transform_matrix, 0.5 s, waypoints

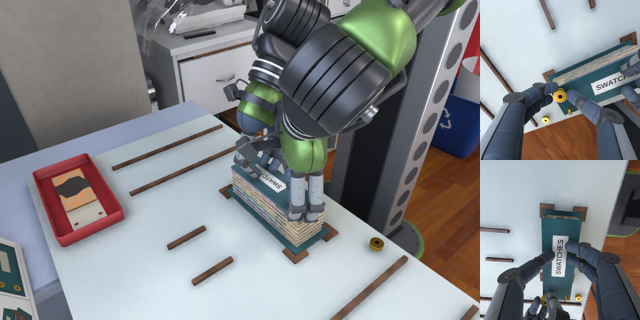R 462 117 94, 0 0 -100, -98 -18 0, 15, tips 0 -16 144, 12 16 146, -12 16 146. L 482 220 97, 0 0 -100, -50 -87 0, 15, tips 0 18 144, 12 -11 145, -12 -18 146. Base. Camera 749 465 446, -46 -66 -60, -81 59 -3
right matrix: 0.179 -0.984 0.003 0.462 -0.984 -0.179 0.003 0.117 -0.003 -0.004 -1.000 0.094; gripper: 0.015; thumb: 0.000 -0.016 0.144; index: 0.012 0.016 0.146; middle: -0.012 0.016 0.146
left matrix: 0.869 -0.496 0.002 0.482 -0.496 -0.869 0.000 0.220 0.002 -0.002 -1.000 0.097; gripper: 0.015; thumb: 0.000 0.018 0.144; index: 0.012 -0.011 0.145; middle: -0.012 -0.018 0.146
base: 0.000 0.000 0.000

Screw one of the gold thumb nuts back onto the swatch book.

right matrix: 0.179 -0.984 0.003 0.461 -0.984 -0.179 0.001 0.116 0.000 -0.003 -1.000 0.091; gripper: 0.018; thumb: 0.000 -0.017 0.144; index: 0.012 0.017 0.146; middle: -0.012 0.017 0.146
left matrix: 0.911 0.412 0.002 0.481 0.412 -0.911 0.003 0.222 0.003 -0.002 -1.000 0.097; gripper: 0.014; thumb: 0.000 0.017 0.144; index: 0.012 -0.010 0.145
